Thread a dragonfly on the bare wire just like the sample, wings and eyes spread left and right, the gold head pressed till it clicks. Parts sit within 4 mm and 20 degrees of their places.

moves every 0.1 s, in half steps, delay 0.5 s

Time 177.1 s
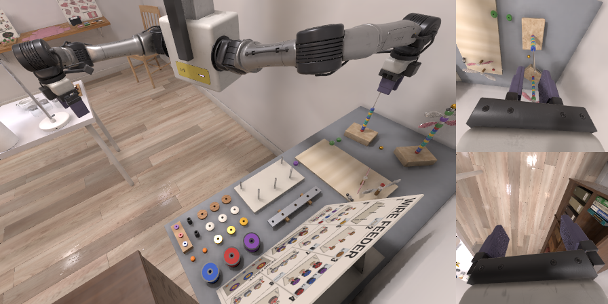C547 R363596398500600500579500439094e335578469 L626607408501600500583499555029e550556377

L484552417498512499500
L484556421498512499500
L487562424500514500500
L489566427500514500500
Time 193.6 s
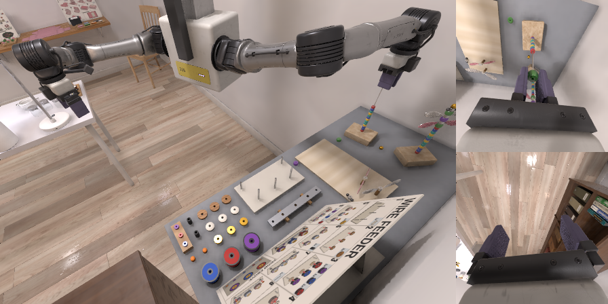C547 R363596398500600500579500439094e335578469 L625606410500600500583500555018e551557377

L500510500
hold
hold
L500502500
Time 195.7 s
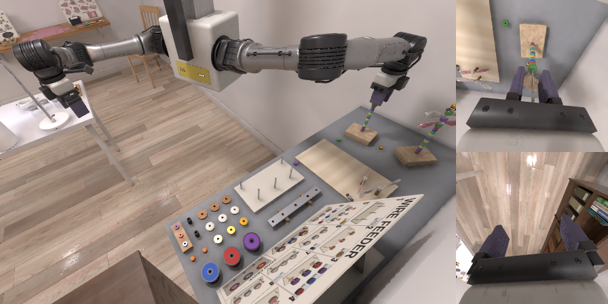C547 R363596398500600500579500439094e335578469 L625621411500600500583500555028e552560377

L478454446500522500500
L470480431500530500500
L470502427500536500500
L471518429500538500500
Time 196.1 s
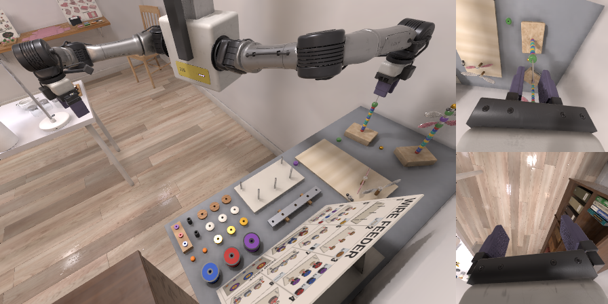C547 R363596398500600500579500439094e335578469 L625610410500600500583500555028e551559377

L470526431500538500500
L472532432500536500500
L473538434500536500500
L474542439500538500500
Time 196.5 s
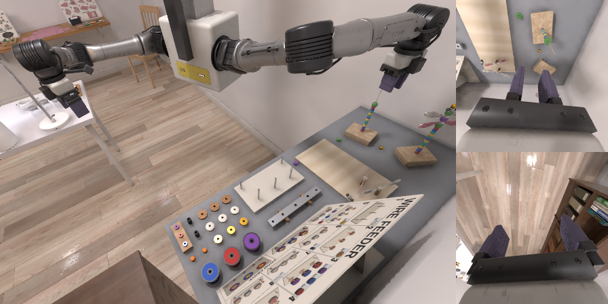C547 R362596398500600500579500439094e335578469 L620601398500600500592500539028e543553374

L475544441500538500500
L477548444500536500500
L477552444500536500500
L478556446500538500500
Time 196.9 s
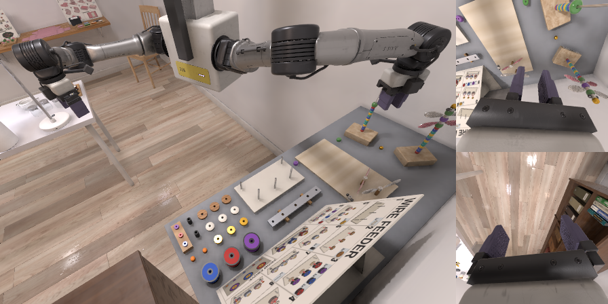C547 R362596398500600500579500439094e335578469 L614608383500600500599500511028e534553371

L479558449499538502500
L480560451499538502500
L483562456498536499500
L484564461498536499500
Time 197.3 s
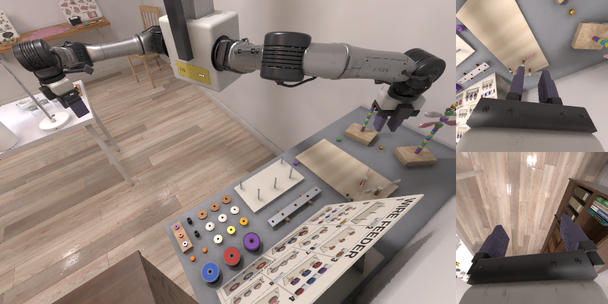C547 R363596398500600500579500439094e335578469 L607620368500600501598500479028e528556367

L486562466500534500500
L491554478500522500500
L496542488498510499500
L497524495
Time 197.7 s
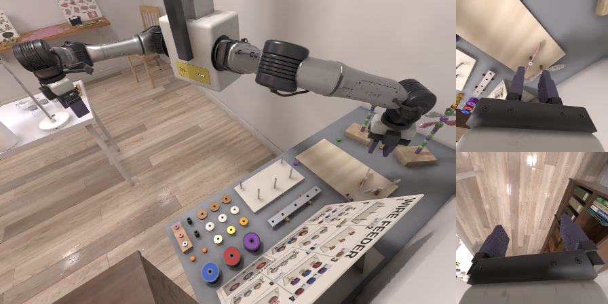C547 R363596398500600500579500439094e335578469 L604631359499600500589501455028e527559366

hold
L500500500500500500500
hold
L502502501
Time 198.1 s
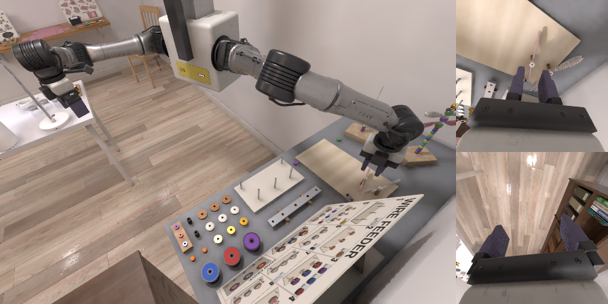C547 R363596398500600500579500439094e335578469 L601645352500600500578500437028e528565365

L501514503
L499526502
L499530502
L500526500e510508501
L500522500e510506501
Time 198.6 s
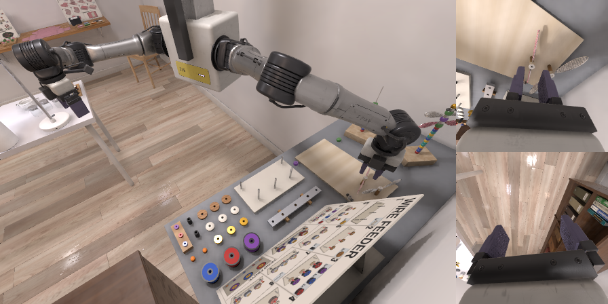C547 R363596398500600500579500439094e335578469 L601646352500600500577500437028e528565364

L500518500e506508500
L500512500e503508499
Le500502500
hold
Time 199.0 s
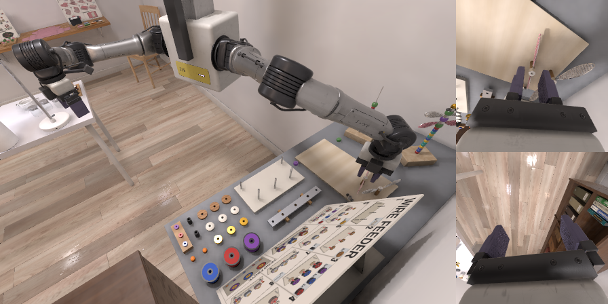C547 R362596398500600500579500439094e335578469 L601652352500600500578500437028e530568364

L500500500500500500481
hold
L500500500
hold
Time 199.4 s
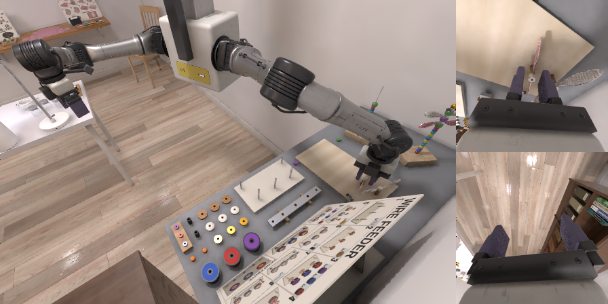C547 R363596398500600500579500439094e335578469 L601655352500600500578500437028e530569364

hold
hold
hold
hold
L500484500
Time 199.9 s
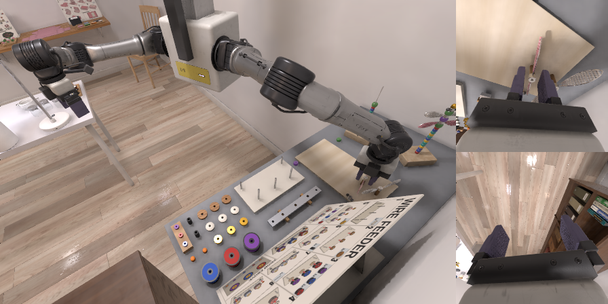C547 R363596398500600500579500439094e335578469 L601655352500600500578500437017e530569364

L500468500
L500462500
L502458501
L503450509500490500500
L508444520500480500500
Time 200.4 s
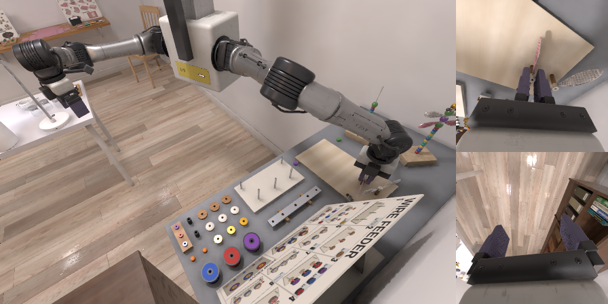C547 R363596398500600500579500439094e335578469 L601655352500600500578500437011e530569364

L511442529500470500500
L513444536502464501500
L515448543502462501500
L518452546500462500500
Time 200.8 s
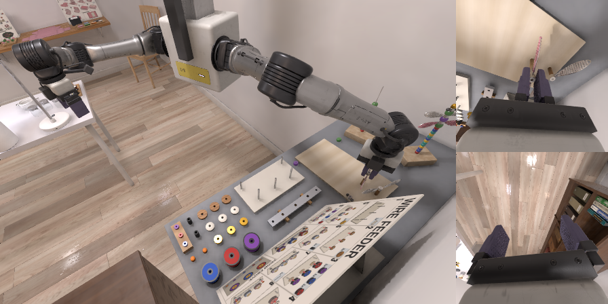C547 R363596398500600500579500439094e335578469 L601647352500600500577500437011e528565365

L520454549500464500500
L520454549500464500500
L519456551500462500500
L520458553500462500500
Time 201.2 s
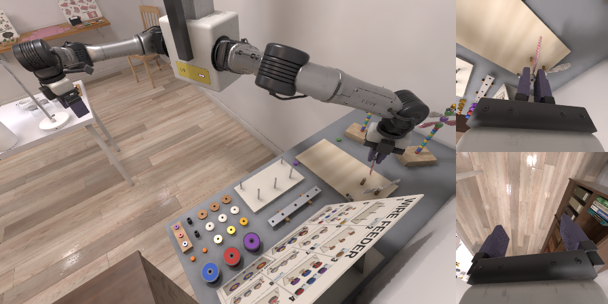C547 R363596398500600500579500439094e335578469 L603634359500600500589500455011e527560366

L522460554500462500500
L522462554502462501500
L522464556502464501500
L521466558500464500500
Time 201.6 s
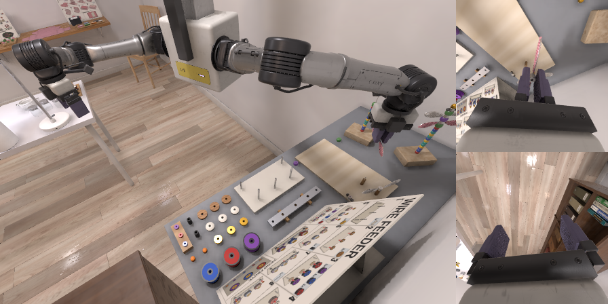C547 R363596398500600500579500439094e335578469 L608622370500600500599500485011e529557368

L521468558500462500500
L523468558500462500500
L523470558500462500500
L524474561500462500500
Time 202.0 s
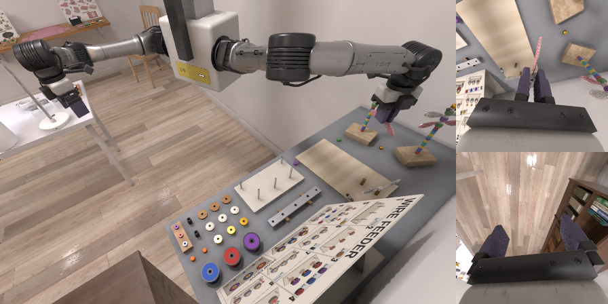C547 R363596398500600500579500439094e335578469 L612614381500600500599500511011e532556369

L524478561500464500500
L523484558500468500500
L520494549500478500500
L515504537500488500500e525498515
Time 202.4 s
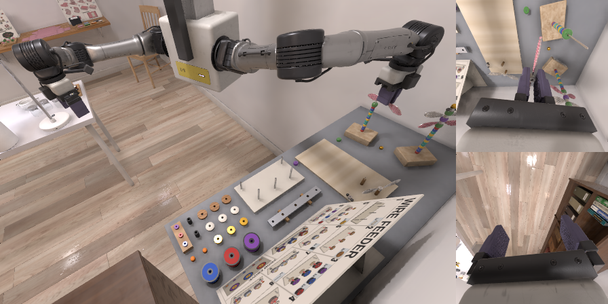C547 R363596398500600500579500439094e335578469 L617606395500600500591500542011e540556372

L506504519e512496508
hold
L500500500
hold
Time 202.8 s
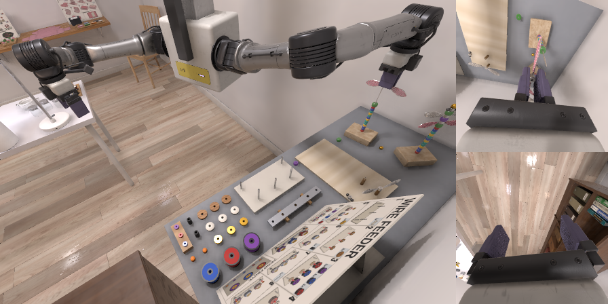C547 R363596398500600500579500439094e335578469 L622602407500600499578500563011e547557375

hold
L500504500
L500508500
L500512500502500501500
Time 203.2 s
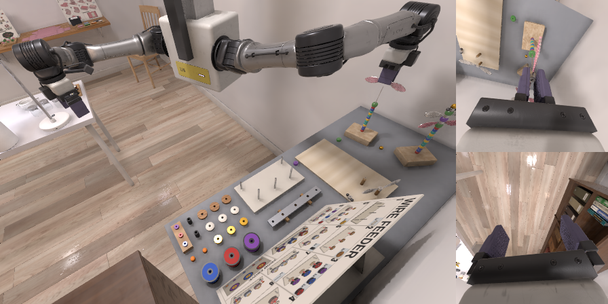C547 R363596398500600500579500439094e335578469 L624602412500600499574501567011e550557377

L500512500
L500510500
L500510500
L500512500
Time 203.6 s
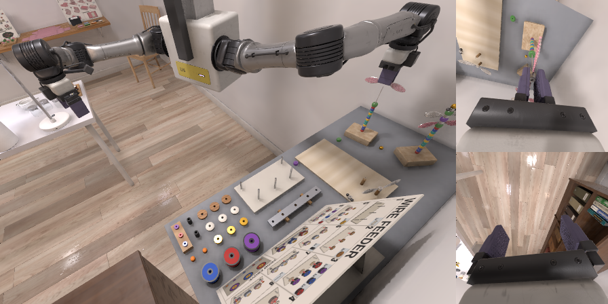C547 R363596398500600500579500439094e335578469 L624603412500600499575500567011e550557377

L500512500
L500510500
L500510500
L500510500
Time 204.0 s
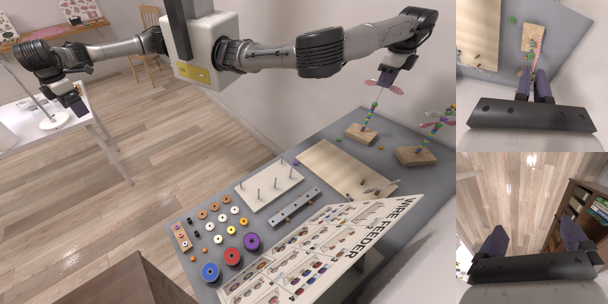C547 R363596398500600500579500439094e335578469 L624605412500600500575500567011e550558377

hold
hold
L500502500
L500516500
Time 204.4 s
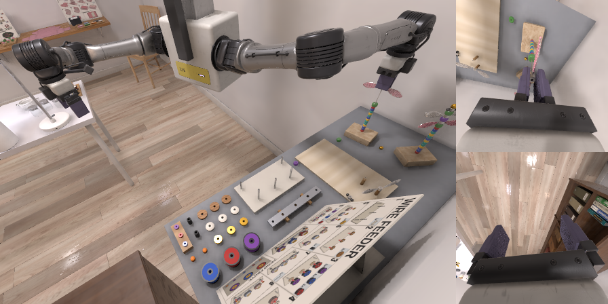C547 R363596398500600500579500439094e335578469 L624608412500600500575500567011e550558376

L500532500
L500542500
L500546500
L500536500
L500524500500500500523
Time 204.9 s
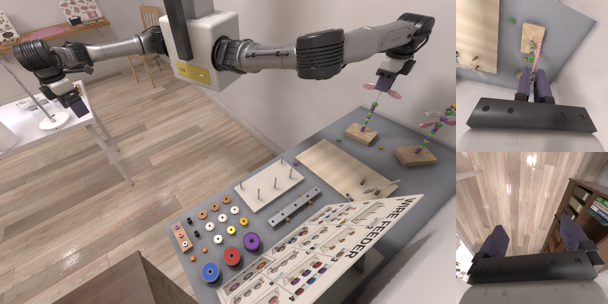C547 R363596398500600500579500439094e335578469 L624609412500600500575500567011e551558376

L500512500
hold
hold
hold
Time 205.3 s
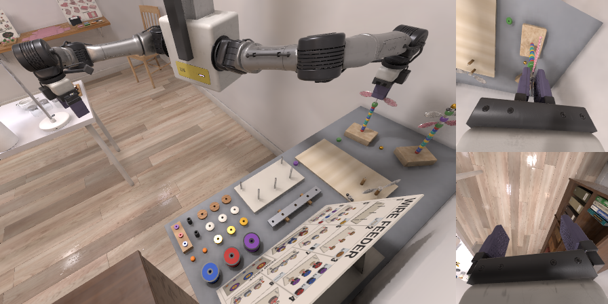C547 R363596398500600500579500439094e335578469 L624618412500600500575500567011e551560376

hold
hold
hold
L500496500
